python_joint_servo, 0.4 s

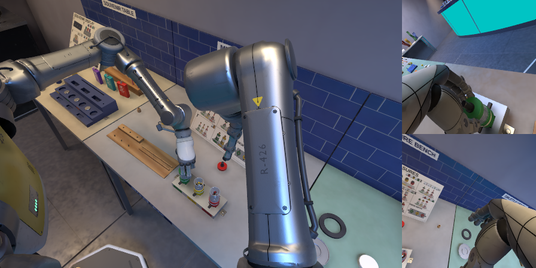R joints 76 63 -35 105 -110 100 -130, 600 -207 500, 0 0 -100, 100 0 0, 104, tips 9 -10 133, 25 112 135, 7 113 135, -11 113 131. L joints 81 45 -101 101 119 -32 -57, 556 60 100, 0 -1 -100, 26 97 0, 36, tips 14 -24 134, 25 -76 135, 7 -75 135, -11 -47 60. Torso joints 867. Base. Camera 331 -461 892, 35 60 -72, 87 -50 1
right.servo_j([1.334, 1.099, -0.609, 1.833, -1.914, 1.746, -2.263])
right.gripper.move(0.104)
right.move_thumb(0.009, -0.010, 0.133)
right.move_index(0.025, 0.112, 0.135)
right.move_middle(0.007, 0.113, 0.135)
right.move_ring(-0.011, 0.113, 0.131)
left.servo_j([1.412, 0.779, -1.764, 1.765, 2.080, -0.558, -0.996])
left.gripper.move(0.036)
left.move_thumb(0.014, -0.024, 0.134)
left.move_index(0.025, -0.076, 0.135)
left.move_middle(0.007, -0.075, 0.135)
left.move_ring(-0.011, -0.047, 0.060)
torso.move(0.867)
base.move(0.000, 0.000, 0.000)

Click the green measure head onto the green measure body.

left.servo_j([1.406, 0.774, -1.764, 1.760, 2.077, -0.557, -0.998])
left.gripper.move(0.022)
left.move_thumb(0.013, -0.033, 0.132)
left.move_index(0.025, -0.071, 0.134)
left.move_middle(0.007, -0.071, 0.134)
